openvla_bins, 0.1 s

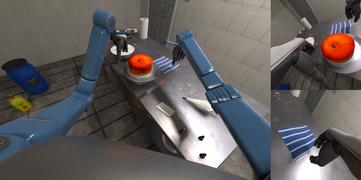R 345 -258 948, 0 67 74, 40 -68 62, 50, tips 21 31 176, 30 102 178, 6 103 178, -18 104 173, -39 107 155. L -95 -247 764, 0 67 75, -23 73 -65, 136, tips 21 15 175, 30 -148 177, 6 -149 178, -18 -150 173, -40 -147 146. Camera 653, 0 -66 -75

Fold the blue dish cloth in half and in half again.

128 128 128 128 128 128 98 128 128 128 128 128 128 128 128 128 128 128 128 128 128 128 128 128 128 128 128 128 255 128 128 128 128 128 128 128 128 128 128 128 128 128 128 128
